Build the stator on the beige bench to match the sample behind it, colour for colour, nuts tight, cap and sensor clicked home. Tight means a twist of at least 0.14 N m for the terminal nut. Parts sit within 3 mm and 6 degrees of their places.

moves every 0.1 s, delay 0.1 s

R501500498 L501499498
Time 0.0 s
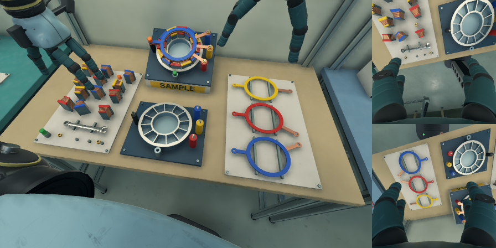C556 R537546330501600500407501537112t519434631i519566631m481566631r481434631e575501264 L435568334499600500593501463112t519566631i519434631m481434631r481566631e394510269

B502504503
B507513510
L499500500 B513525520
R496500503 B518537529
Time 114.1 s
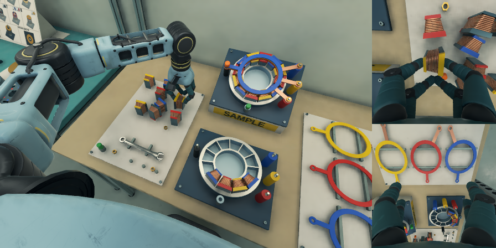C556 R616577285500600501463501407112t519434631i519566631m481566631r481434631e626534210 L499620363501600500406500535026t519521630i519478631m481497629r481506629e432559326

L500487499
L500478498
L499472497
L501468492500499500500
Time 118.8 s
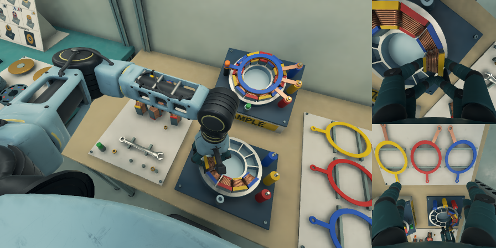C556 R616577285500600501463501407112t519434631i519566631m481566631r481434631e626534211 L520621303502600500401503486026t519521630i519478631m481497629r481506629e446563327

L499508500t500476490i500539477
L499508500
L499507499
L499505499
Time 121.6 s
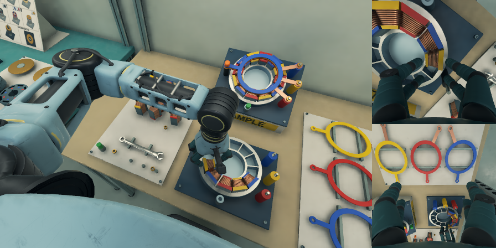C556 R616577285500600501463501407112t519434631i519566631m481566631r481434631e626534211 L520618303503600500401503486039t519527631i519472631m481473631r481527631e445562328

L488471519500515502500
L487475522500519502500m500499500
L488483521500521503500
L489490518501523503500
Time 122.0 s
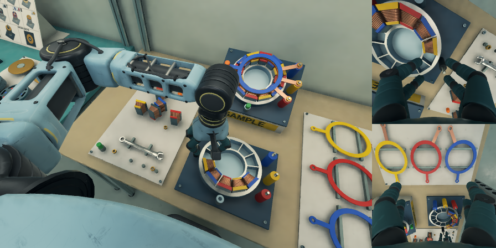C556 R616577285500600501463501407112t519434631i519566631m481566631r481434631e626534211 L517610308501600500400501499039t519527631i519472631m481473631r481527631e443558328

L490496516501524504500
L491499514501524504500t500501500r500501500e497492500
L491500514501524504500
L491500513501524503500
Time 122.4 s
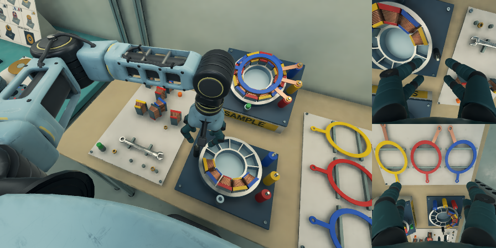C556 R616577285500600501463501407112t519434631i519566631m481566631r481434631e626534211 L514608314498600501403498524039t519527631i519472631m481472631r481527631e441556328

L490499513502524503500
L490499513502524503500i500499500m500499500
L491499514502524503500
L491500514502524503500
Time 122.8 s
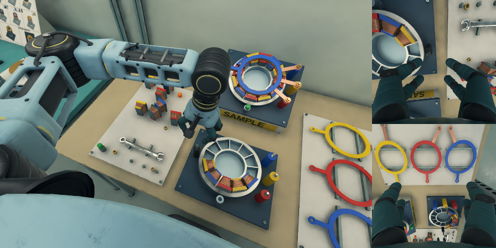C556 R616578285500600501463501407112t519434631i519566631m481566631r481434631e626534211 L511609318494600504414493551040t519528631i519472631m481472631r481528631e439555328

L491500514502524502500
L491499513503524502500t500501500r500501500
L491499513503525502500
L491499513503525502500
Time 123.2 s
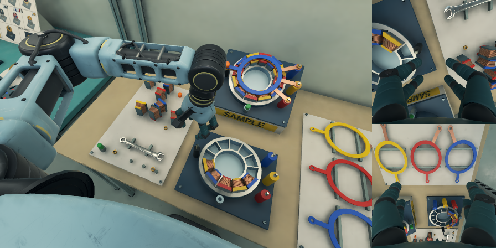C556 R616578285500600501463501407112t519434631i519566631m481566631r481434631e626534211 L509609323493600507430490571041t519529631i519471631m481472631r481528631e436554327

L491499513503524502500
L492500513503524502500m500499500
L491500514503524502500
L491500514503524501500
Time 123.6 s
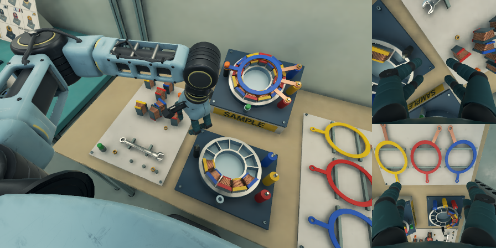C556 R616578285500600501463501407112t519434631i519566631m481566631r481434631e626534211 L506609328494599512452487587042t519529631i519471631m481471631r481529631e433553327

L490500514503524501500
L490500514504524501500t500501500i500499500r500501500
L490500514504524501500
L491500514504524500500
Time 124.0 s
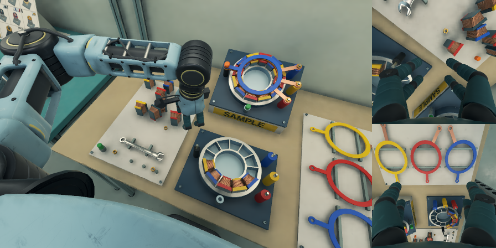C556 R616578285500600501463501407112t519434631i519566631m481566631r481434631e626534211 L504609332496599516476483596042t519529631i519471631m481471631r481529631e429553326

L491499514504524500500
L490499514503524500500m500499500
L490502514503523500500
L490506515503521500500
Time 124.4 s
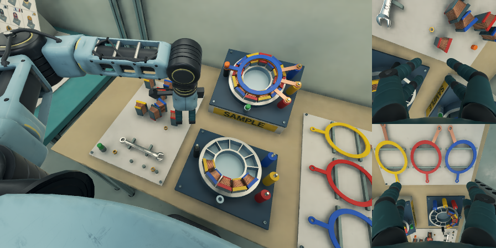C556 R616578285500600501463501407112t519434631i519566631m481566631r481434631e626534211 L501609337501598520502480598043t519530631i519470631m481471631r481529631e424552324

L489513516503517500500
L489518517502513500500
L490519515502509500500
L492516512501506499500
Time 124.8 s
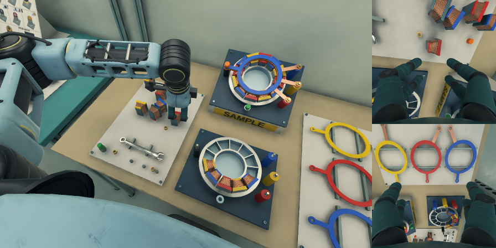C556 R616578285500600501463501407112t519434631i519566631m481566631r481434631e626534211 L499612342505597522518478596043t519530631i519470631m481470631r481530631e420553322

L495510507501504499500
hold
hold
hold
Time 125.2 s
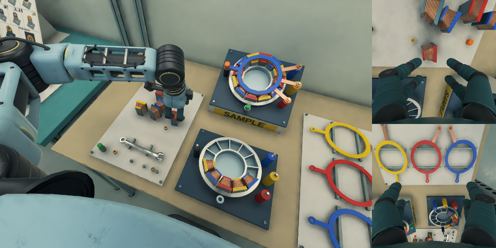C556 R616578285500600501463501407112t519434631i519566631m481566631r481434631e626534211 L497616345506597522524477594043t519530631i519470631m481470631r481530631e418555321

L499499499
hold
L499500499
L499505499e502498501
L499510498
L499517498
